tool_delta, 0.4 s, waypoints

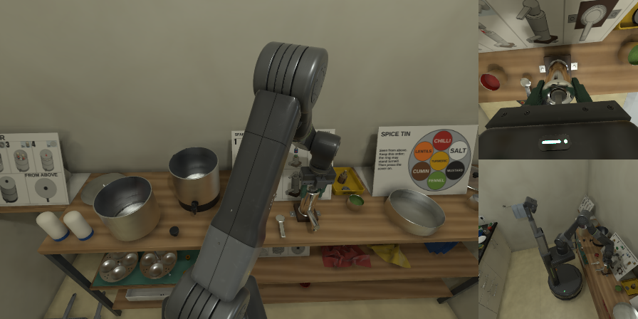R 267 629 545, 0 100 0, 100 0 3, 54. Base. Camera 1531, 0 65 76, 100 0 0

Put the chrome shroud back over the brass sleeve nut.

R500500500500500500518 B500500500
